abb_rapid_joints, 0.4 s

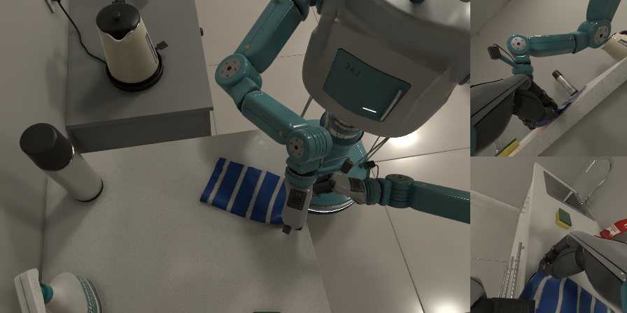R joints 77 8 -63 90 40 -87 54, 555 44 939, -8 10 -99, 96 26 -5, 0, tips 15 40 125, 22 51 126, 3 50 125. L joints 88 47 -120 121 -70 -43 137, 474 25 931, 51 -65 -56, -33 45 -83, 0, tips 15 -39 125, 22 -50 126, 5 -50 125. Torso joints 255. Camera 829 36 1749, -37 -23 -90, -58 82 3
T_ROB_R: MoveAbsJ [76.5,8.1,-62.9,89.7,40.4,-86.6,54.5], vmax, fine, tool0;
T_ROB_R: g_MoveTo 0.0;
T_ROB_R: Set_thumb [14.9,40.2,124.6];
T_ROB_R: Set_index [21.7,51.3,125.7];
T_ROB_R: Set_middle [3.4,49.8,125.0];
T_ROB_L: MoveAbsJ [88.3,46.9,-120.0,120.9,-69.6,-42.8,136.7], vmax, fine, tool0;
T_ROB_L: g_MoveTo 0.0;
T_ROB_L: Set_thumb [14.5,-38.7,125.3];
T_ROB_L: Set_index [22.0,-50.2,125.7];
T_ROB_L: Set_middle [4.6,-49.5,124.7];
Set_torso [255.2];

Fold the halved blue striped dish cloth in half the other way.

T_ROB_R: MoveAbsJ [71.5,17.7,-52.0,93.9,51.0,-79.0,50.4], vmax, fine, tool0;
T_ROB_R: Set_thumb [20.7,80.4,101.0];
T_ROB_R: Set_index [17.7,23.4,109.7];
T_ROB_R: Set_middle [5.2,37.1,117.5];
T_ROB_L: MoveAbsJ [104.0,40.2,-122.0,125.0,-41.0,-37.3,118.3], vmax, fine, tool0;
T_ROB_L: Set_thumb [20.6,-82.0,100.6];
T_ROB_L: Set_index [17.0,-21.3,108.7];
T_ROB_L: Set_middle [4.9,-37.2,117.9];
